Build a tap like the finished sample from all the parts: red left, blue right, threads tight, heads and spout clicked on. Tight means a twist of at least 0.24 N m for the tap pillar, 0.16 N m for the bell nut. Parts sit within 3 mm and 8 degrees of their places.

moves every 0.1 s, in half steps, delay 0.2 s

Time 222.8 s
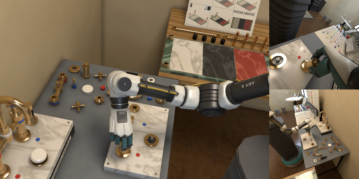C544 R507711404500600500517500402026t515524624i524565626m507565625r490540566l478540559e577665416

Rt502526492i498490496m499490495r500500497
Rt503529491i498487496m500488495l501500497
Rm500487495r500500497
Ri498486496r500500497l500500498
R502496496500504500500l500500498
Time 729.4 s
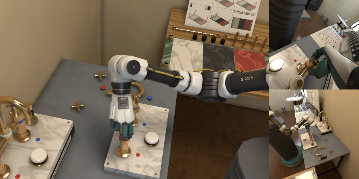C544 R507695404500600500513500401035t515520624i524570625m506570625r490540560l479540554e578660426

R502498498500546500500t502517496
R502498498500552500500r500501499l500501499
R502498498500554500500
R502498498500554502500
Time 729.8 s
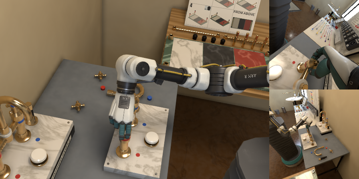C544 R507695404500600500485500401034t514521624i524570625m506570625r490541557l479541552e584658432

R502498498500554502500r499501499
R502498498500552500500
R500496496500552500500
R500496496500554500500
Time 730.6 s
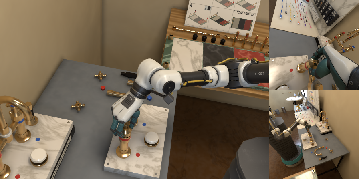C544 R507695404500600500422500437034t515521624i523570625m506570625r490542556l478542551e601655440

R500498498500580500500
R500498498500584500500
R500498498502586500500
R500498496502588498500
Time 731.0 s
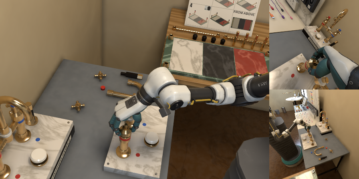C544 R507695404500600499403500475034t516521624i523570625m505570625r490543556l478542551e606665429

R500498496502586498500t500517496
R500498498502586498500
R500498498502588498500
R500496498502588498500
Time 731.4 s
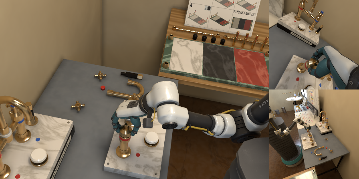C544 R507695403500600499406500533034t516521624i523570625m505570625r490543556l478542551e603679401

R500496498502586498500
R500496498500586498500
R500498498500582500500
R500498498500568500500
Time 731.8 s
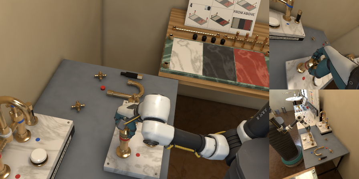C544 R507695404500600499447501585034t515521624i523570625m505570625r490543556l478542551e594681381

R502496496502550500500
R502496496500528498500
hold
hold
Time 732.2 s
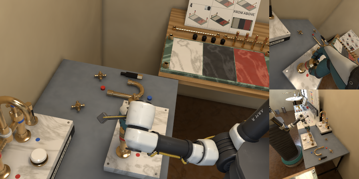C544 R507695404499600500487500599034t515521624i523570625m505570625r490543556l478542551e584678374

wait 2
Rt501511498i499494499m501494498
R502498498t500503500i500498500m500498500
Rt500499500i500501500m500501500
Rt500497500i500503500m499503500
Rt500495500i500505500m500506500
Rt500494500i500507500m500507500r500498504l500499504
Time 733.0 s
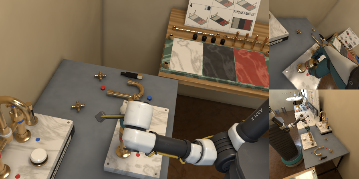C544 R507695404500600499489501599036t515520625i524571625m505571626r490543556l478542551e583678374

Rt500497500i500505500m501504500r500499503l500499503
Ri500502500r500498507l501498506
R500496498500498500500
R500496498500488500500r500499505l500499504
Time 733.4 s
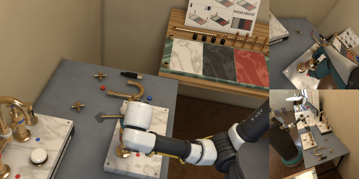C544 R507695403500600499489501599048t515515624i524578625m506578626r490541559l478540554e583678374

R502494498502474502500r500500502l500500502
R502496498502460502500r500500502l500500502
R502498498500444500500
R500498500500422500500
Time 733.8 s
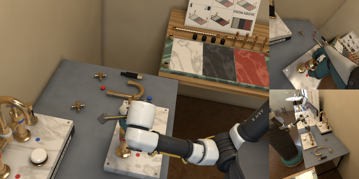C544 R506695403500600500477500597048t515515624i524578625m506578626r490540565l479539559e585679375

R502498500500402500500
R502496500500390502500
R502494498500388502500
R502496496500386502500
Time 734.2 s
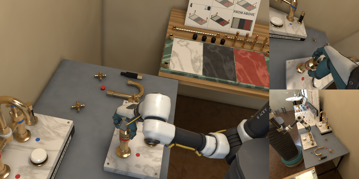C544 R507695404501600500436501577048t515515624i524578625m506578626r490540566l479539560e595681382

R500496494500388500500
R500498494498390500500
R500496496498392500500
R502496496498400500500
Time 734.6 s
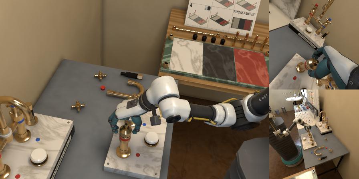C544 R507695404500600501401500510048t515515624i524578625m506578626r490540566l479539560e605676411

R500496498498410498500
R498496498498420498500
R498496498498428500500
R498496498498432500500
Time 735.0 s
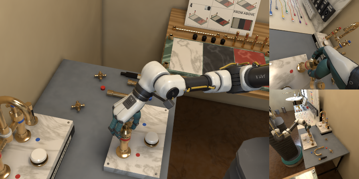C544 R507695404500600501421501439048t515515624i524578625m506578626r490540566l479539560e603658437

R500498500498432500500
R500496500498432500500
R500496498500432500500
R500496498500432500500
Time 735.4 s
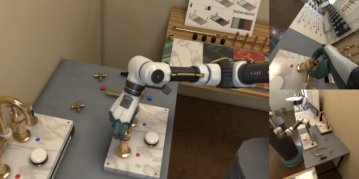C544 R507695404500600501453501412048t515515624i524578625m506578626r490540566l479539560e594655438

R500496496500434498500
R500496498500444498500
R500496498500458500500
R500498498502476500500
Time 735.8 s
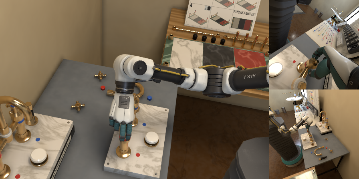C544 R507695404500600500502500400048t515515624i524578625m506578626r490540566l479539560e583658430

hold
hold
hold
Rt500505500i500495500m500494500
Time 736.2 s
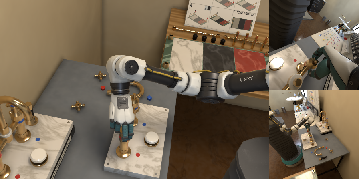C544 R507695404500600500517500401048t515515624i524578625m506578626r490540566l479539560e577660425

hold
Rt500505500i500495500
Rt500505500i500495500m500494500
Rt500499500i500495500m500494500
Rt500499500i500499500m500494500
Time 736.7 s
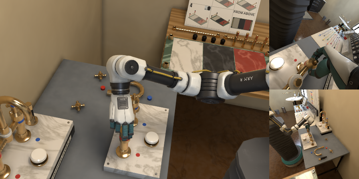C544 R507695404500600500517501401039t515519625i524573625m506573626r490540566l479539560e577660425

Rt501505499i500498499m500498499
Rt501514498i499496499m500497498r500500498l500500498
Rt501518496i499493498m500495497r500500497l501500497
Rt501514498i499494499m500495498
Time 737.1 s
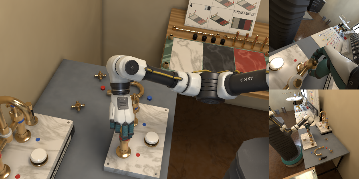C544 R507695404500600500517500401037t515518625i524571626m506569626r490540566l479539560e577660425

Ri499493499m500493498r500500497l501501497
R502496498500502500500r500500497
R502498498500506500500l500500498
R502500498500512500500m500494498r500500497l500500498
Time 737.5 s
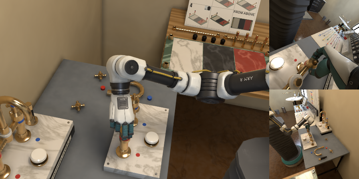C544 R507695404500600500517500401035t514521624i524571625m506570625r490540563l479539557e577660425

R502500498500518500500
R502500498500526500500t502515497i499492499m500493498r500501497l500501498
R502500500500536500500t503517496i499492498m500492497l500501498
R502498500500546500500t503518496i499491498r500501498
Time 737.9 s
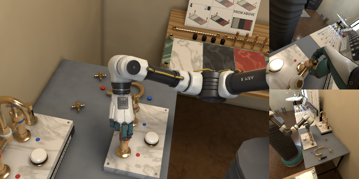C544 R507695404500600500510500400035t514521625i524571625m506570625r490540559l479540554e578659427

R502500500500552500500r500501498l500501498
R502500498500554502500m499491497
R502498498500554502500r500501499
R502498498500554500500
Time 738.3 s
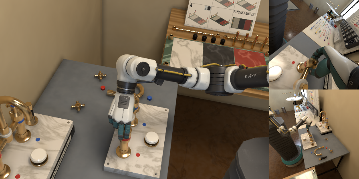C544 R507695404500600500486501401034t514521624i524571625m506570625r490541557l479541552e586657433

R502498498500554500500
R502498496500554500500
R502498496500554502500
R502498496500554500500
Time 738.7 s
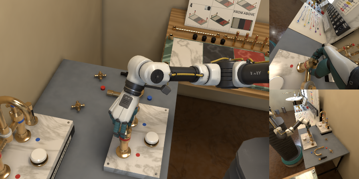C544 R507695404501600500447501415034t514521624i524571625m506570625r490542556l478542551e595655439

R502500496500558500500
R502500496500562500500
R502500496500572502500
R502500494500580500500
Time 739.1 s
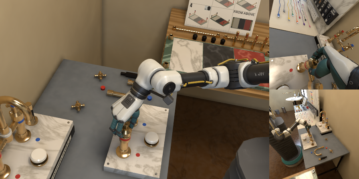C544 R507695404501600500420501440034t514521624i524571625m505570625r490542556l478542551e602656438

R500500494500584500500
R500500494500588500500
R500498494500588500500
R500500494500588500500
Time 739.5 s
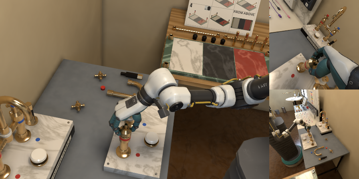C544 R507695404500600499401500487034t514521624i524571625m505570625r490542556l478542551e606669424

R498500496502588498500t505518496m501492498r499501500
R500498496502588498500
R500498496502588498500
R500500496500588500500
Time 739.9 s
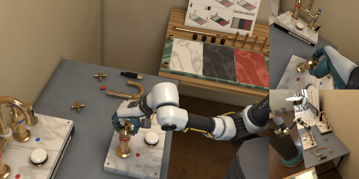C544 R507695404500600499408500538034t514521624i524571625m505570625r490542556l478542551e602680396

R498500494500588500500
R498500494500586498500
R498498494502572498500
R498498494502554498500
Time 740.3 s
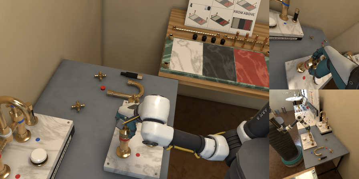C544 R507695404499600499451501587034t515521624i524571625m506569625r489543556l478542551e592681379

R498498496500530500500
hold
hold
R498498496
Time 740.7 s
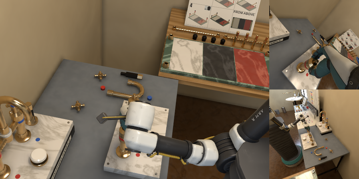C544 R507695403500600500488500599034t515521624i524571625m506570625r489543556l478542551e584678374

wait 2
Rt501509499i499495499m500496499
Rt501500500i500499500m500499500
Rt500498500i500502500m500502500
Rt500496500i500504500m500504500
Rt500494500i500506500m500508500r500499502l500499501
Ri500505500m500508500r500498504l501497503
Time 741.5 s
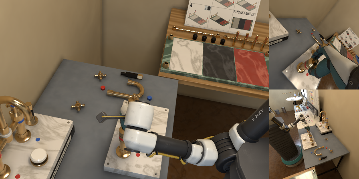C544 R507695403500600499489501599036t515520625i524572626m506570626r489543556l478542551e584678374

R500496498t500498500m500504500r500499503l501498505
Ri500501500r500499506
R502496498500494500500t500501500
R502494498500484500500r500499505l500501503
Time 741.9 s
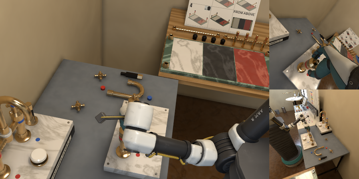C544 R507695403500600499489501599049t515515625i524578626m506579626r490541559l479539554e583678374

R502496500500468500500r500500502l500500503
R502496500502456500500r500500502
R502498500500436500500
R502498500500412500500l500500501
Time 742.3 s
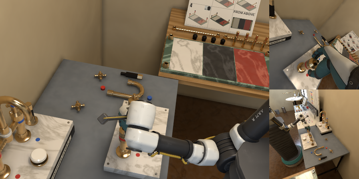C544 R506695403500600499481501598048t515515625i524578626m506578626r490540564l479540557e586679375

R502498500500394502500
R502496500500388502500
R502496498500390502500
R500496498500390500500
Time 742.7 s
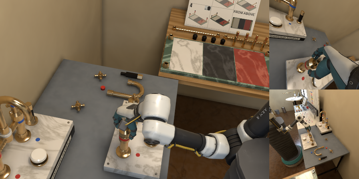C544 R507695404501600499437501578048t515515625i524578626m506578626r490540566l479539559e596681384

R500498496498392500500
R500496496498394500500
R500498494498396500500
R500496496498404500500
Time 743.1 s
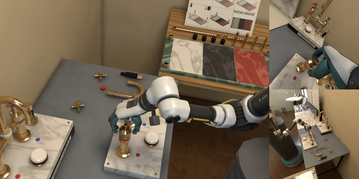C544 R507695404501600501400501504048t515515625i524578626m506578626r490540566l478539559e605674415

R498496496498412500500
R498496498498424500500
R498498498498428500500
R500496500498430500500
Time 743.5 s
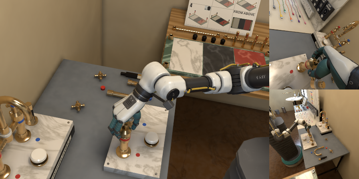C544 R507695404500600501415501447048t515515625i524578626m506578626r490540566l478539559e602658437

R500496500498432500500
R500496500500432498500
R500498498500432498500
R500496496500432500500
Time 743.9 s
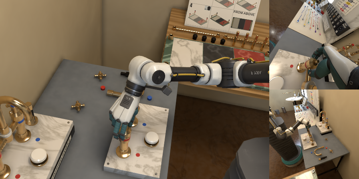C544 R507695404500600501451500413048t515515625i524578626m506578626r490540566l478539559e593655438

R502496496500438500500
R500496498500448500500
R500496498500464500500
hold
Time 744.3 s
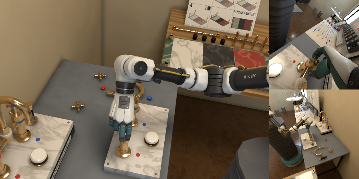C544 R507695404499600500500500400048t515515625i524578626m506578626r490540566l478539559e582659430

hold
hold
Rt500504500i500496500m500496500
Rt500505500i500494500m500494500
Rt500505500
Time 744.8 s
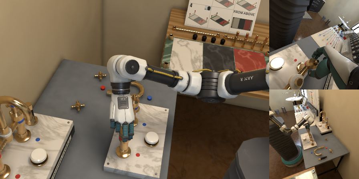C544 R507695404500600500516500401048t515515625i524578626m506578626r490540566l478539559e577660426

Rt500505500i500494500m500494500
R502498498500498500500t500504500i500494500m500494500
Rt500501500i500498500m500498500
Rt501508498i499496499m500497498r500500499l500500499
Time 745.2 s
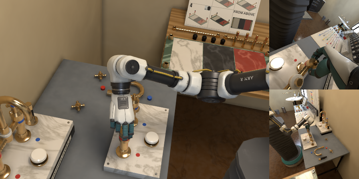C544 R507695404500600500516500401038t515520625i524573626m506573626r490540566l478539559e577660426

Rt501515497i499494498m500494497r500500497l501500497
Rt501519496i499492498m500492497
Rt501517496r500500497
Rt502517496i499490498m500491497r500500497l501500498
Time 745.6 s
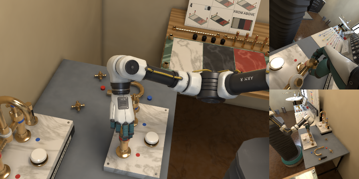C544 R507695404500600500517500401035t515521624i524571626m506571625r490540565l479539558e577660425

Rl500500498
Rr500500497l500500498
Rr500501497l500500498
R502496498500502500500
R502498498500508500500t502517496r500501497l500501498
